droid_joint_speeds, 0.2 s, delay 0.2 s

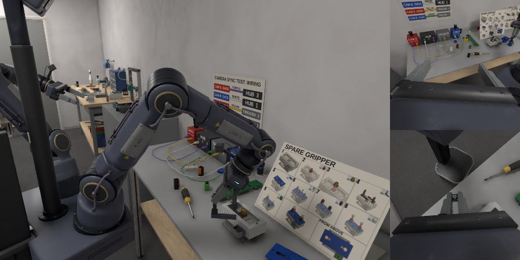R joints 52 22 16 90 -10 89 24, 305 -425 1056, -31 45 -84, 82 57 0, 11. L joints 25 -31 -29 113 38 86 77, 250 340 1284, 69 -58 -43, -66 -75 -5, 110. Torso joints 591. Base. Camera -253 -835 1497, 71 63 -30, 67 -75 0

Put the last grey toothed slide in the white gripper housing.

[-0.09, 0.05, 0.06, -0.03, -0.35, 0.11, -0.47, 1.00, 0.00, 0.00, 0.00, 0.00, 0.00, 0.00, 0.00, 0.00, 0.000, 0.000, 0.000, 0.00]
